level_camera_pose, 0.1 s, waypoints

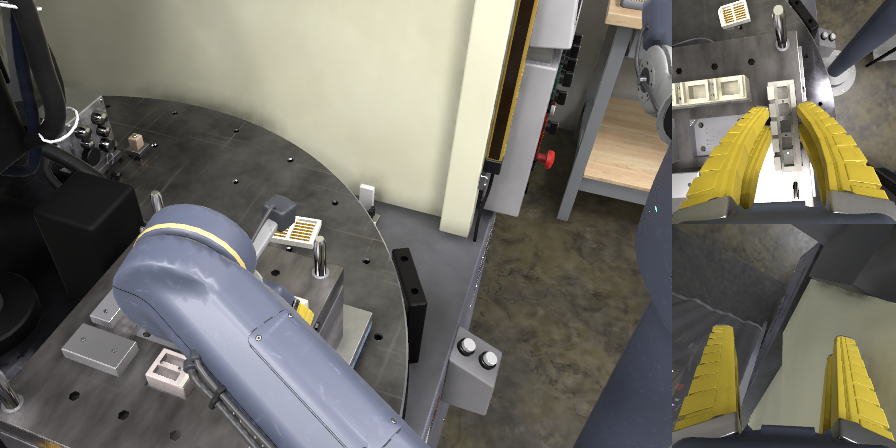R 158 407 1265, 0 100 0, -4 0 -100, 110. L -66 555 424, 18 87 46, 93 1 -37, 33. Camera 750, 0 69 73, 100 0 0
R540602566500600500496500400110 L483639356518587546593501463033

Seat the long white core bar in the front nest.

L483639356518586547593500464026
